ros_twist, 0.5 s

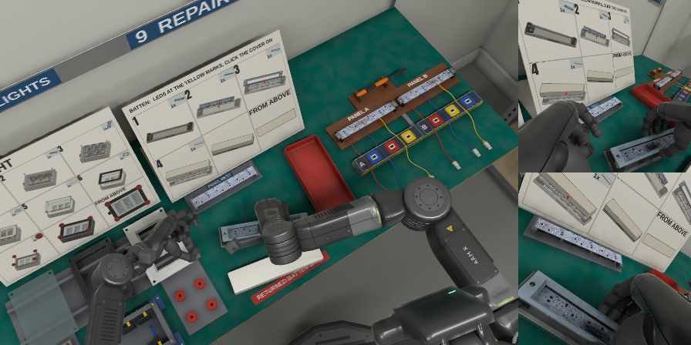R 454 196 35, 0 0 -100, 100 -1 0, 34, tips 15 22 124, 21 70 125, 4 71 125, -12 71 122, -27 67 109. L 433 356 103, -11 -78 -62, -99 14 0, 30, tips 16 -16 109, 16 -77 110, 6 -44 75, -10 -41 66, -21 -39 60. Base. Camera 87 279 1191, 40 -8 -91, -18 -98 0

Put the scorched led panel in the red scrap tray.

right_twist: {linear: {x: 0.020, y: -0.097, z: 0.088}, angular: {x: 0.26, y: 0.03, z: 0.08}}
right_gripper: {position: 0.019}
right_thumb: {thumb_x: 0.000, thumb_y: 0.000, thumb_z: 0.000}
right_index: {index_x: 0.000, index_y: 0.000, index_z: 0.000}
right_middle: {middle_x: 0.000, middle_y: 0.000, middle_z: 0.000}
right_ring: {ring_x: 0.000, ring_y: 0.000, ring_z: 0.000}
right_little: {little_x: 0.000, little_y: 0.000, little_z: 0.000}
left_twist: {linear: {x: 0.000, y: -0.005, z: 0.000}, angular: {x: 0.03, y: 0.00, z: 0.00}}
left_gripper: {position: 0.024}
left_thumb: {thumb_x: 0.001, thumb_y: -0.002, thumb_z: -0.001}
left_index: {index_x: 0.001, index_y: 0.001, index_z: -0.001}
left_middle: {middle_x: 0.000, middle_y: 0.000, middle_z: 0.000}
left_ring: {ring_x: 0.000, ring_y: 0.002, ring_z: 0.001}
left_little: {little_x: 0.000, little_y: 0.000, little_z: 0.000}
cmd_vel: {linear: {x: 0.000, y: 0.000}, angular: {z: 0.000}}
